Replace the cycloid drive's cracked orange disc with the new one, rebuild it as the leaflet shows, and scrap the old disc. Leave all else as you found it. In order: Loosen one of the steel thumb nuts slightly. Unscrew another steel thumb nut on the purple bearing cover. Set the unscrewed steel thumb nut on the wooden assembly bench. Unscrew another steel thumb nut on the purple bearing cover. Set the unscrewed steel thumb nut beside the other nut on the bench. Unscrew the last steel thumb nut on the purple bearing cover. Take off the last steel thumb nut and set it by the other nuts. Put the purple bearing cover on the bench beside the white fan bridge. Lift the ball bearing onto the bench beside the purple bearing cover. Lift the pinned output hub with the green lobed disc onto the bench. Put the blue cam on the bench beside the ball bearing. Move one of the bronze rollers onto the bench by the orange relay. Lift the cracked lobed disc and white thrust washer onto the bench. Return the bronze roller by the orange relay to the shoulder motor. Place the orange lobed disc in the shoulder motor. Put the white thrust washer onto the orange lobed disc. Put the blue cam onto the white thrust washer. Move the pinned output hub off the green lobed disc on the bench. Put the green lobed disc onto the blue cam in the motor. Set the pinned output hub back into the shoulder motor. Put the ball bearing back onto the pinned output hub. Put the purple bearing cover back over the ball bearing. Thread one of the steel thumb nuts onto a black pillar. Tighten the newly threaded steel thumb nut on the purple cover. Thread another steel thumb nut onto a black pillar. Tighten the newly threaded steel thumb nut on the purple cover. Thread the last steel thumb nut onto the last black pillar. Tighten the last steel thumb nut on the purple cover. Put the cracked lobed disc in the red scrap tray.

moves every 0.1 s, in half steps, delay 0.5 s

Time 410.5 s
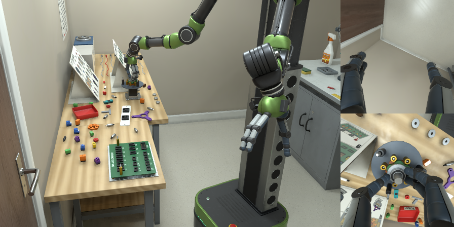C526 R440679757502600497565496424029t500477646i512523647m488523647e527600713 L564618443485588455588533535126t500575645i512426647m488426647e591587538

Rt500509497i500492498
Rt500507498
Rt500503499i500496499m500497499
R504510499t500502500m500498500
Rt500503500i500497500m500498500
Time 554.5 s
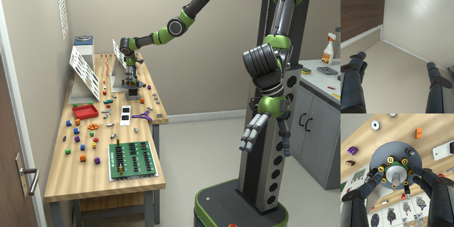C526 R440679756501600501474502403066t500458645i512541647m488541647e511590714 L564618443485588455588533535126t500575645i512426647m488426647e591587538

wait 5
R503500501
R503502501
R502506499
R502508499
R502508499
R501506502
R501506502
R501506502
R503508501
R504508499
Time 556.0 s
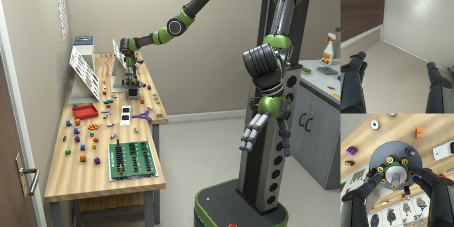C526 R440681756501600501474502403066t500458645i512541647m488541647e510589714 L564618443485588455588533535126t500575645i512426647m488426647e591587538

R504508499
R503506501
hold
R503502501
hold
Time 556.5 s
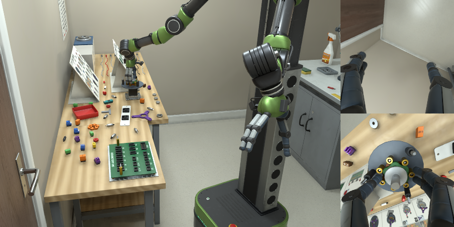C526 R439682756501600501475502403066t500458645i512541647m488541647e508588715 L564618443485588455588533535126t500575645i512426647m488426647e591587538

hold
hold
hold
hold
hold
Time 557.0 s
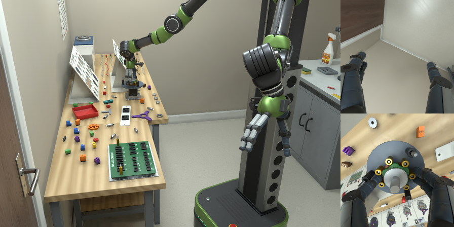C526 R440684756501600501475502403066t500458645i512541647m488541647e507587716 L564618443485588455588533535126t500575645i512426647m488426647e591587538

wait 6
Rt500499500
hold
hold
R506498501
hold
hold
hold
hold
hold
Rt500499501
hold
hold
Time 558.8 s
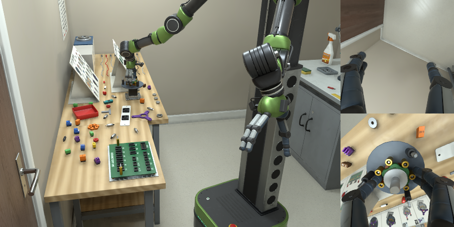C526 R440684756501600502475502403066t500458645i512541647m488541647e507587715 L564618443485588455588533535126t500575645i512426647m488426647e591587538

Rt500504500i500495500m500495500
hold
Rt500504499i500495500m500500499
R503498501t500505499i500499500m500501500
Rt500505500i500501500
Rt500505500
Rt500505500i500501500
